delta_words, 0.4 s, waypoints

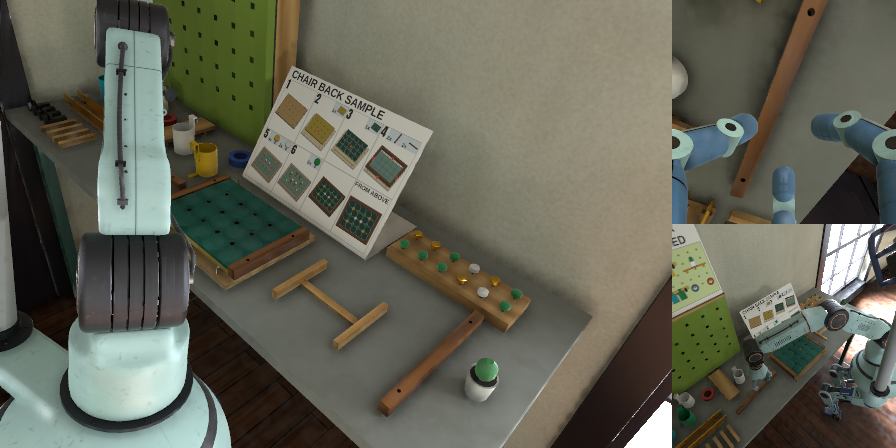R -399 571 1069, 1 100 0, -72 0 -70, 44, tips 0 -30 147, 26 15 146, -26 15 146. Base. Camera 678, 7 59 81, 99 -12 0

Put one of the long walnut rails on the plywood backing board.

R left 13 down 28 away 11 ccw 8 close 1t500500500i500500500m500500500 B500500500
